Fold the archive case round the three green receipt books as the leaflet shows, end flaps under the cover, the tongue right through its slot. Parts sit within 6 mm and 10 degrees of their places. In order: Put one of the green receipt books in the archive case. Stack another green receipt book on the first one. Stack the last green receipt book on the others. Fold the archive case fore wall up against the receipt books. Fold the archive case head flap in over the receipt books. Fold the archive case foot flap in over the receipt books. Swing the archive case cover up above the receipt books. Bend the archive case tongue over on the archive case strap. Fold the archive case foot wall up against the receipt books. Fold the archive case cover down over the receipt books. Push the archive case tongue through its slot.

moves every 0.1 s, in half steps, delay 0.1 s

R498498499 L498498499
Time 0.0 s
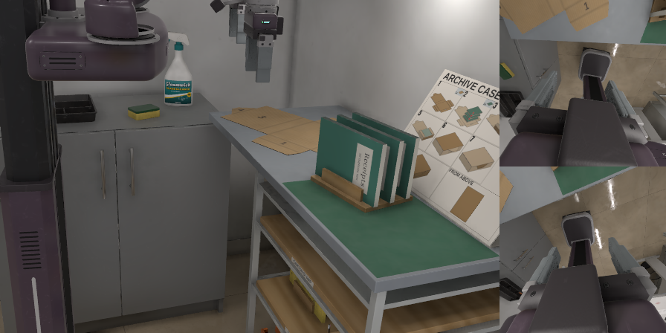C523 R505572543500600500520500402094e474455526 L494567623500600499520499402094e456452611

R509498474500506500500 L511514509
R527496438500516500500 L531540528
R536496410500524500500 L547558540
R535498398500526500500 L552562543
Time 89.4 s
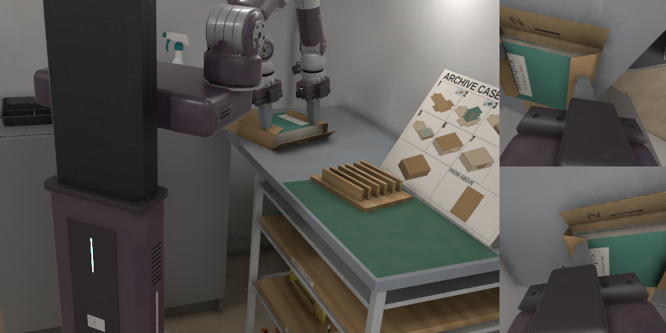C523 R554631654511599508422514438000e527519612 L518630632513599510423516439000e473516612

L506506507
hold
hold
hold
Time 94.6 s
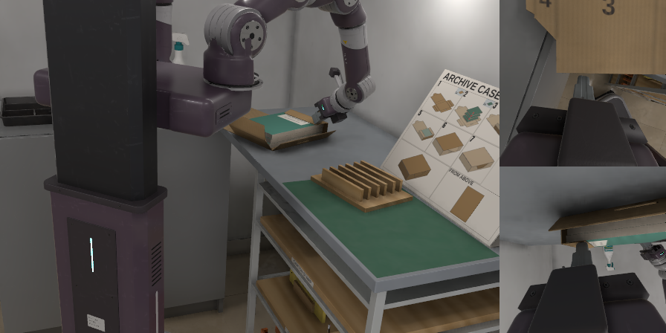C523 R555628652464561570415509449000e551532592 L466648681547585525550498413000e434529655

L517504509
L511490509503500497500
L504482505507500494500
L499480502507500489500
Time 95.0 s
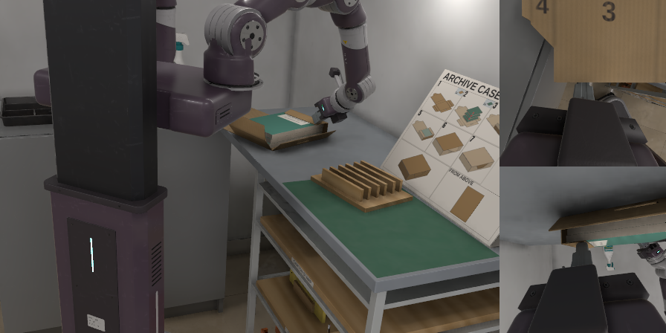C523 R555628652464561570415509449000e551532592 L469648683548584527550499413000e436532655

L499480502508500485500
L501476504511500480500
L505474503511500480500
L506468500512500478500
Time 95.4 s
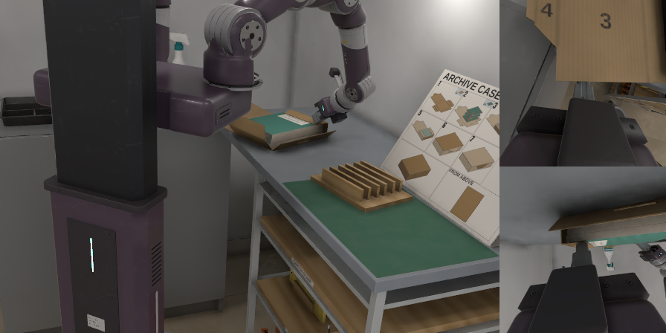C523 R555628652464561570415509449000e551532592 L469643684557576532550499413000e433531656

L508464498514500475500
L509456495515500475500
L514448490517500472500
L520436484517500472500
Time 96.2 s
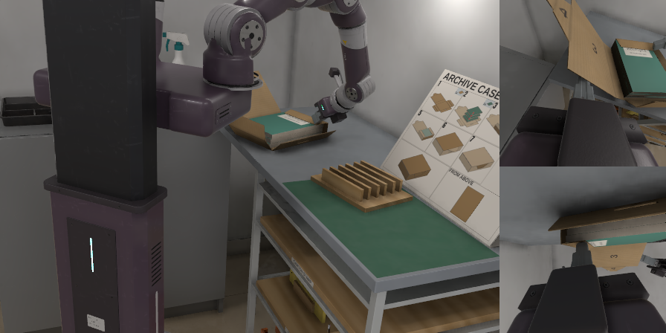C523 R555628653464561570415509449000e551532592 L477619678576546546552500415000e432525652

L555426440501492498500
L558438435502490499500
L561452430500490500500
L567466422500490500500
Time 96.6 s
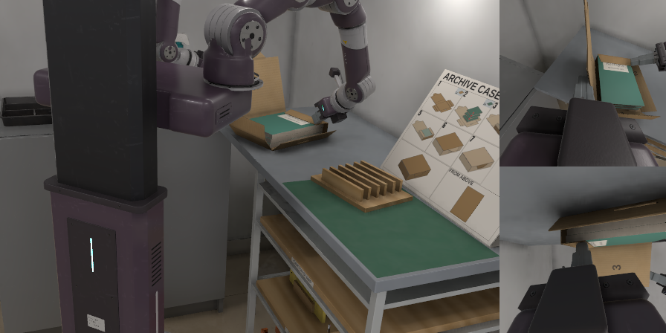C523 R555628652464561570415509449000e551532592 L488604665573544552558500419000e445511637

L571478416499492498500
L562492421499492498500
L551506431500492500500
L546520436500494500500
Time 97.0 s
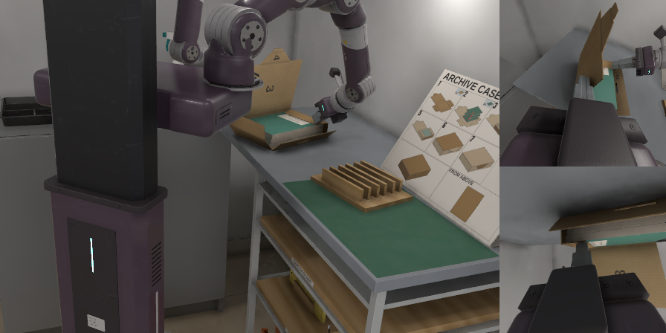C523 R555628652464561570415509449000e551532592 L502601649570544557564499423000e459506617

L545530439
L543542441
L537546449
L523530470
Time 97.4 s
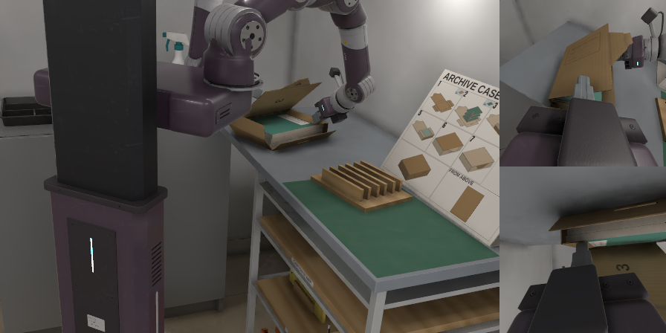C523 R555628652464561570415509449000e551532592 L512608636568544559565500424000e469513602

L505512490
L498502499
hold
hold
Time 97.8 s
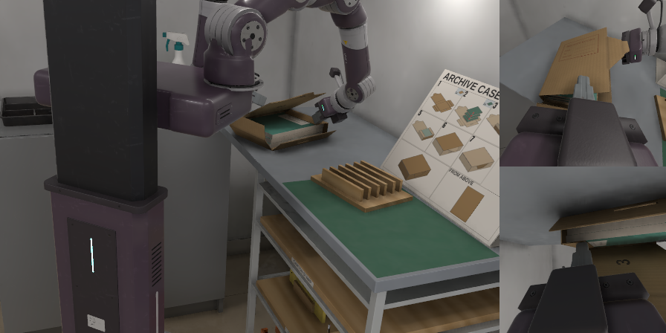C523 R555628652464561570415509449000e551532592 L514611634569544558565499424000e472517599

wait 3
L501498502
hold
hold
L498500501
hold
L490484515497500497500
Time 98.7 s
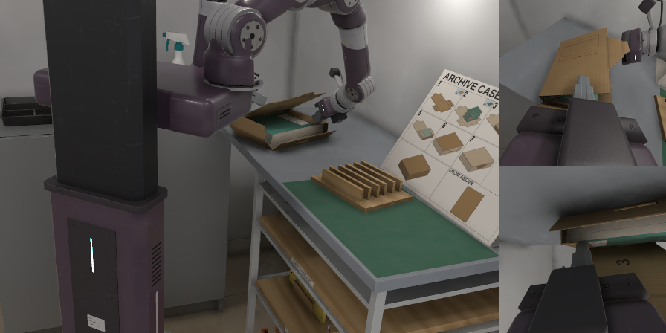C523 R555628652464561570415509449000e551532592 L514611634569544558565499424000e472517599

L476454540493500492500
L462436561490500486500
L451438573489500484500
L442450578489500484500
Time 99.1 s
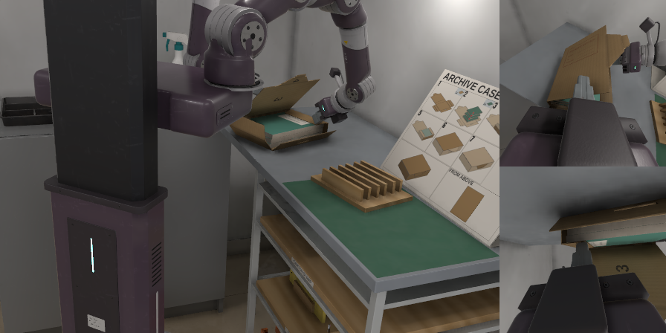C523 R555628652464561571415509449000e551532592 L510603641571543556565492424000e466510607

L434462580490500486500
L428476580490500486500
L425494578490500486500
L425514576490500486500
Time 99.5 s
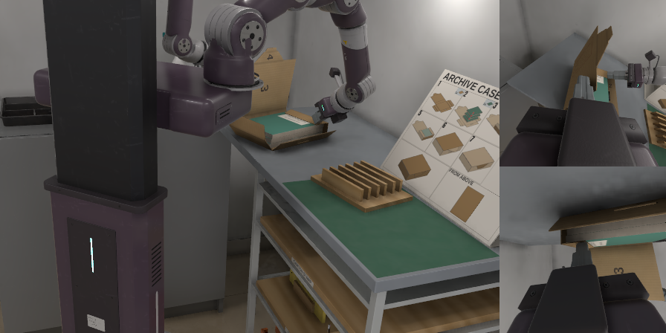C523 R555628652464561570415509449000e551532592 L496595658575539553563480425000e450504625

L429536569490500488500
L436540565490500488514
L444528564490500486506
L459494564487500485496
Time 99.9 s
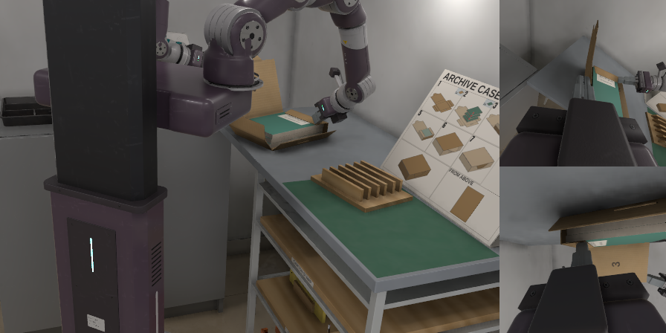C523 R555628652464561570415509449000e551532592 L481601673579536549560468427014e435511642

L476450561487500483500
L503422545487500483530
R499506498 L532420516490500488500
L539440497
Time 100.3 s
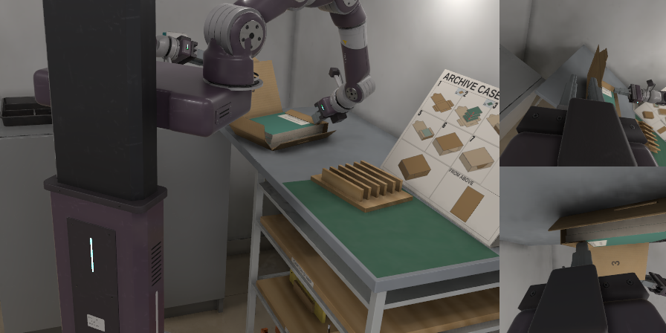C523 R555628653464561570415509449000e551532592 L476593686583531546555454430040e424508646

L524470495499500498500
L506492498499500498500
L498500501
hold
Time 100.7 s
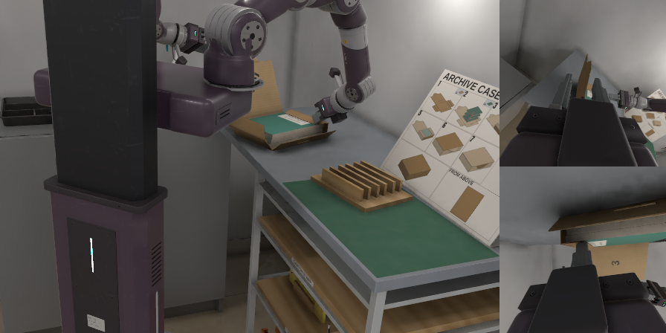C523 R555628652464561570415509449000e551532592 L481586686584530545554451432040e426502641

hold
hold
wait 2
L501500498
hold
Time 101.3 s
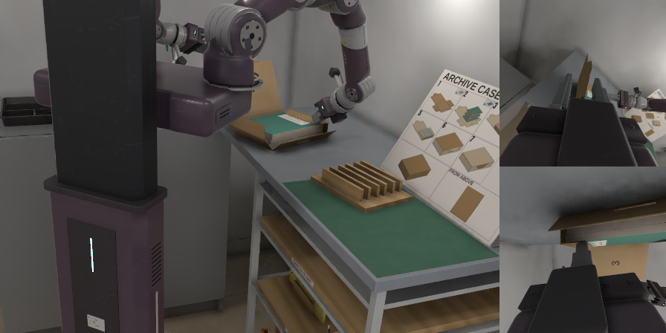C523 R555628652464561570415509449000e551532592 L481586686584529545554451432040e426502642

hold
hold
L522496504505500503495
L542494508508500506490
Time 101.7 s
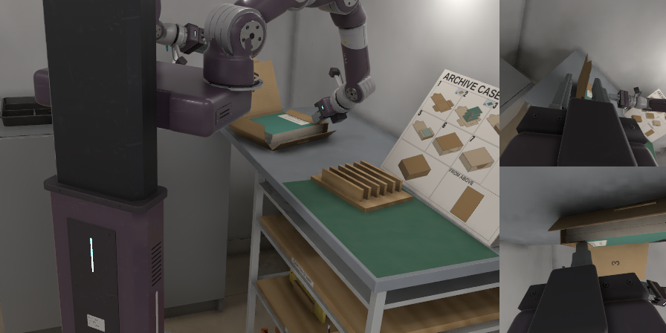C523 R555628652464561570415509449000e551532592 L482586686584530545554451431037e426502642

L551494510509500508500
L545496512509500508495
L539496518
L533496519502500501495
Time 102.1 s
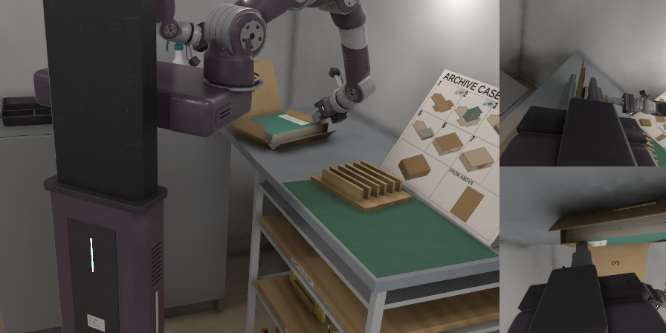C523 R555628652464561570415509449000e551532592 L492585688583531547556459428025e433502639

L528500519
L526500517
L516500512
hold
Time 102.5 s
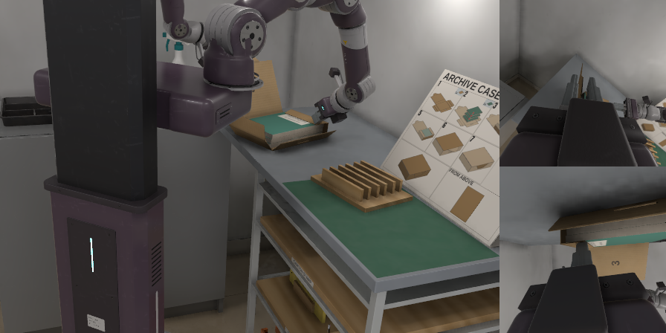C523 R555628652464561570415509449000e551532592 L498585693583531547556459428020e436504640

hold
L498498499
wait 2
L498498499498500499492
L498498499498500499480
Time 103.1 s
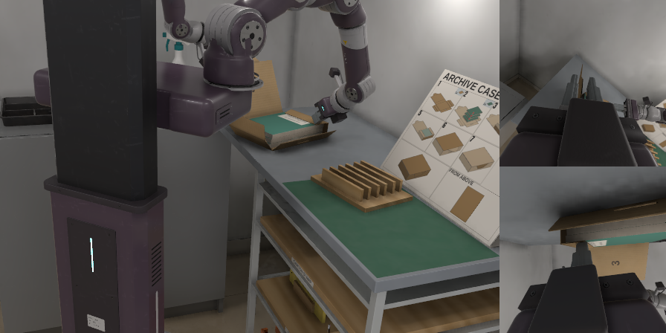C523 R555628652464561570415509449000e551532592 L498585693583531547556459428020e436504640

hold
L499498498502500501500
L501496496513500509500
L502496493524500518500
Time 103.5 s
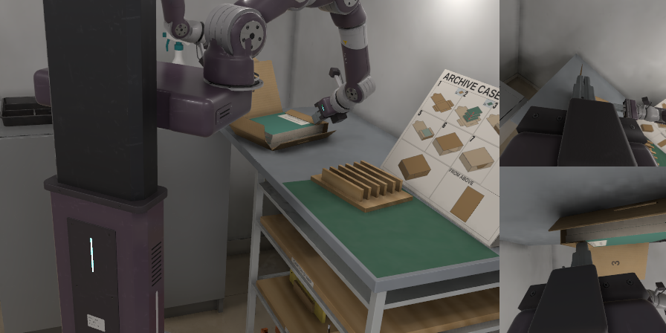C523 R555628652464561570415509449000e551532592 L498585693583531547556459428001e436504640

L503494491530500524500
L503494491532500524500
L503496491532500524500
L504496493532500524500
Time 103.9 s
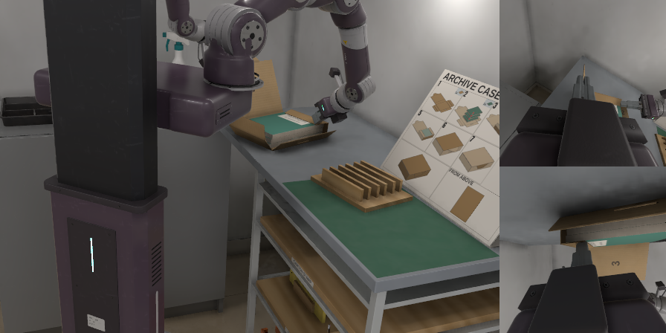C523 R555628652464561570415509449000e551532592 L499584691577534554561483423001e439502636

L502498493530500524500
L502498493530500524500
L504500493530500524500
L504500493532500524500
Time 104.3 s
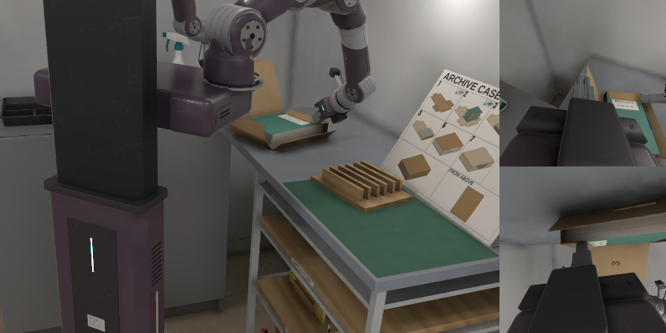C523 R555628652464561570415509449000e551532592 L500584690571534562562512422001e442501632

L502500493532500524500
L502500493530500524500
L502500493530502524500
L501502496530502523500
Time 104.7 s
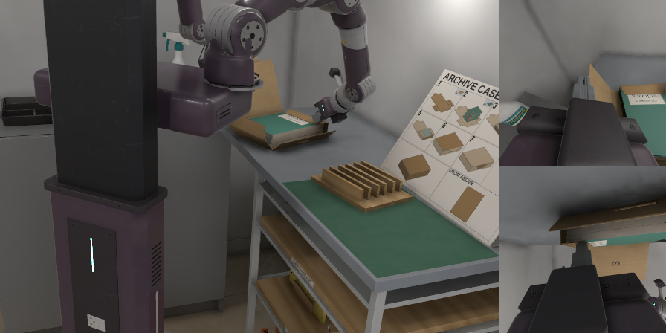C523 R555628652464561570415509449000e551532592 L501584689565532569557541428001e446502629

L501502496532500522500
L501502496532500524500
L501502496530502524500
L501502496530502524500
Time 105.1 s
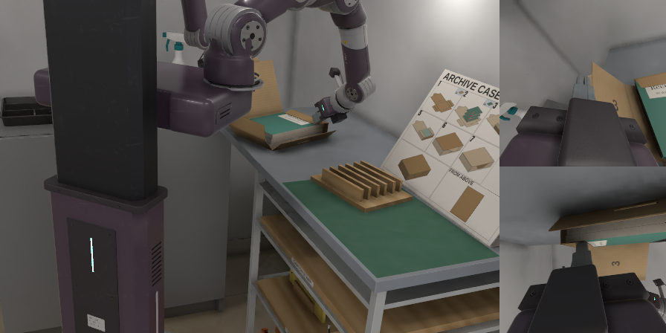C523 R555628652464561570415509449000e551532592 L502585688559527576547565441001e450505627

L503504495532500524500
L501506496532500522500
L501506496530502523500
L501506498530502524500
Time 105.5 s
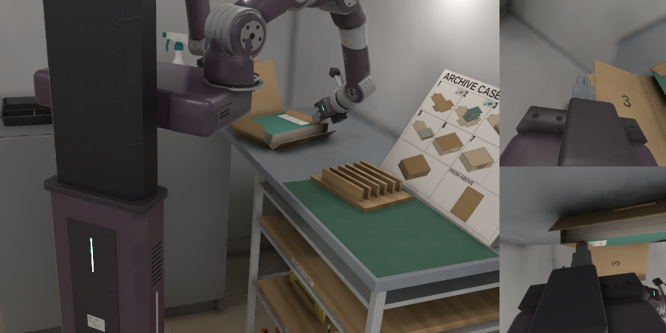C523 R555628652464561570415509449000e551532592 L503586687555519581533584458001e455510626

L501506498530500524500
L501506498530500523500
L499506498530500524500
L499504498527502521500
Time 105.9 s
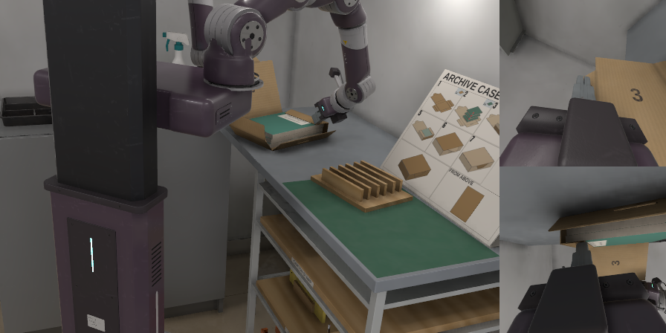C523 R555628652464561570415509449000e551532592 L503587687552510585517596478001e459516627

L500500500506502505500
L500496500483500486514
L499494502472500477512
L497492503470502476500
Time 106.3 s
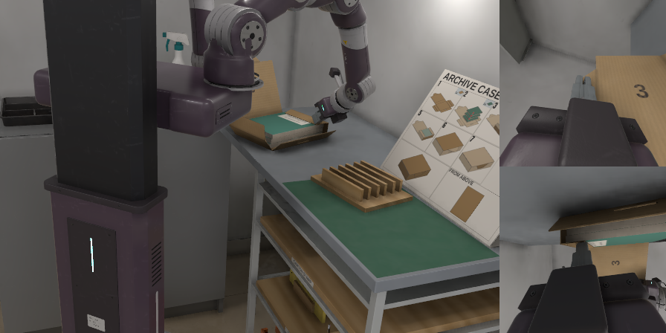C523 R555628652464561570415509449000e551532592 L503587687552508585512598484015e459517627

L497486497470512484500
L497478490472522490500
L495474491472526491500
L493474498472526491500
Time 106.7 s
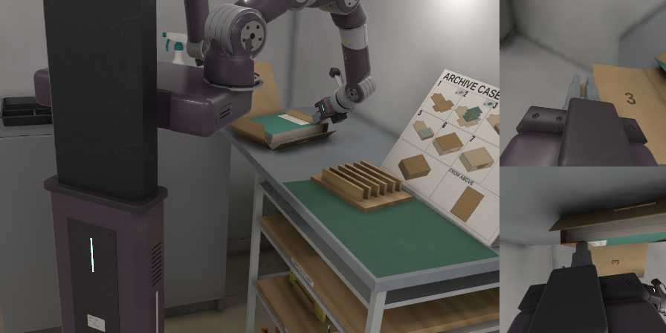C523 R555628652464561570415509449000e551532592 L503585686560518578522590462013e453509627

L488474508472528491500
L480476518472528491500
L474488526473528493500
L471498527468524491500
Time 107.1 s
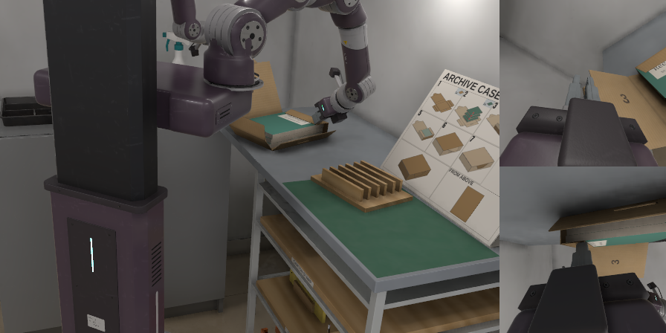C523 R555628652464561570415509449000e551532592 L501580688575527560519579441013e441501631

L480502518448504474500
L492500507427482459500
L499498498417470452500
L501498496415468452500
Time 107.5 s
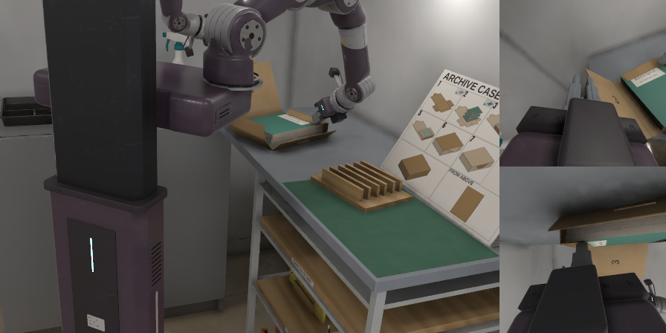C523 R555628653464561570415509449000e551532592 L497580692583532547529548417013e434500637

L501500498417468452500
L500500500416468450500
L500498500414468450500
L500498500414468450500
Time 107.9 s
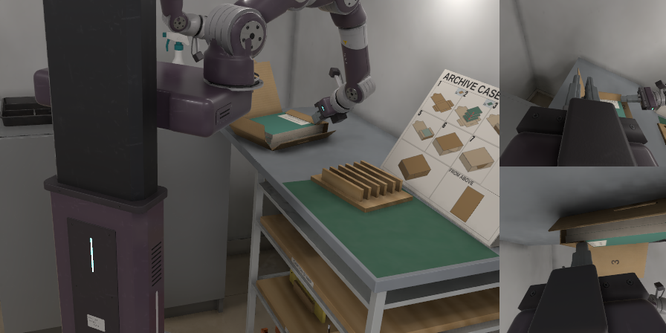C523 R555628652464561570415509449000e551532592 L497580691583531547555478419013e435500637

L500498500414468450500
L499498498414468450500
L499498498414468450500
L500498500422470454500
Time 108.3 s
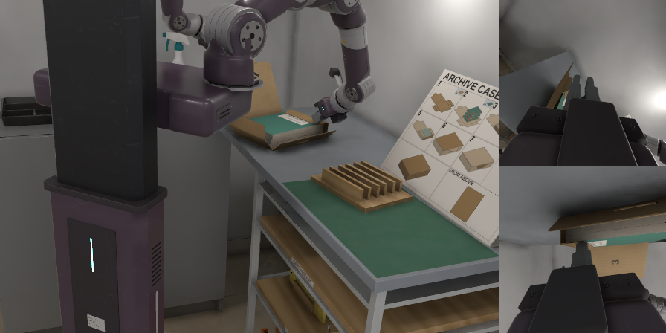C523 R555628652464561570415509449000e551532592 L497580691583531548549420466013e435500637

L500500500452482470500
L500498500482494489500
hold
L498498499500500500500
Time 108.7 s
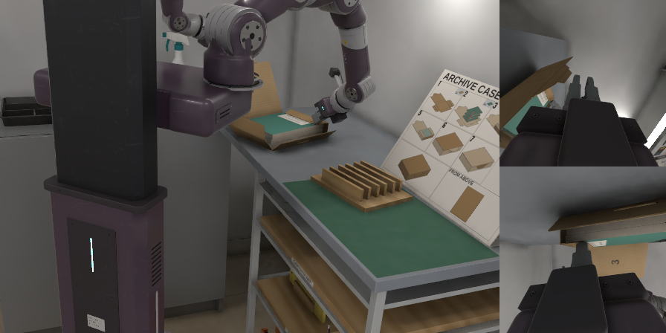C523 R555628652464561570415509449000e551532592 L497580691583530548531405506013e435500638

hold
hold
L492528521497498497500
L484556538494498495524
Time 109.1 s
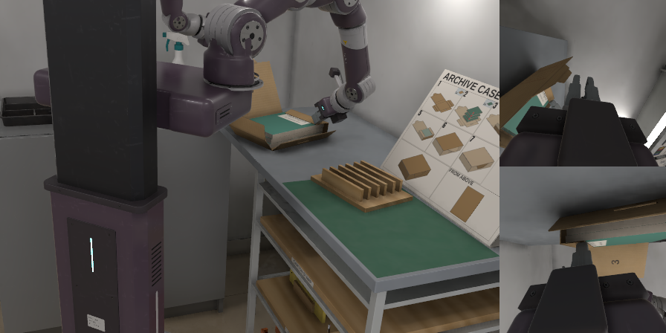C523 R555628652464561570415509449000e551532592 L497580691583530548531405506013e435500638

L489554520495498497500
L499536490
L505518476
L508508477
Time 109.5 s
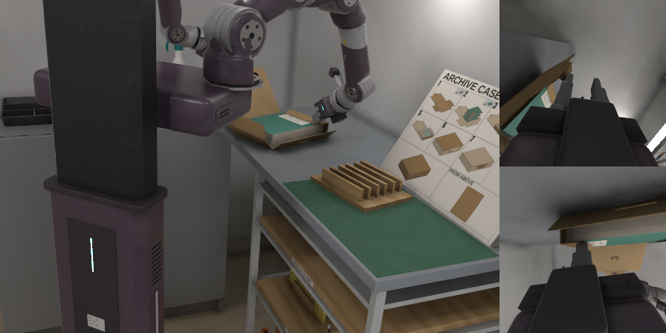C523 R555628653464561570415509449000e551532592 L496590695583530548529405510037e436508644

L504504486
L500504494505502503494
L499502498515506508500
L501498498525510514494
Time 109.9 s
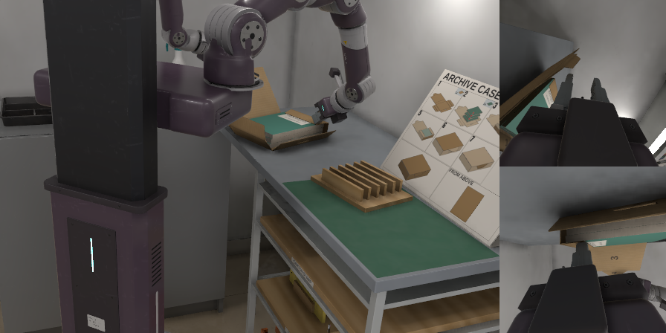C523 R555629652464561570415509449000e551532592 L497591692582530548530405508032e437509643

L503496497530512518500
L503498497530512518496
L501498498530512518500
L499498498530512518495
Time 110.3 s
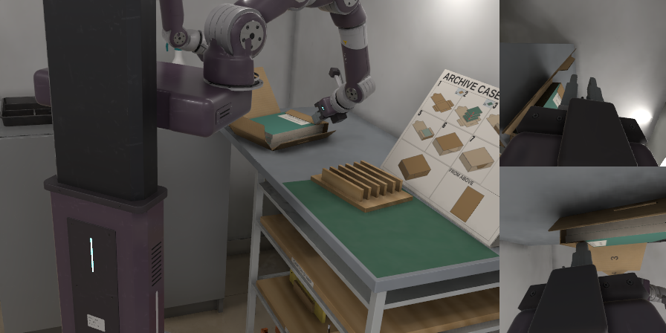C523 R555628652464561570415509449000e551532592 L497591692583530547540410487022e438509643

L498500499527510515500
L498502499522508512500
L500500500520506511500
L500500500518506511495
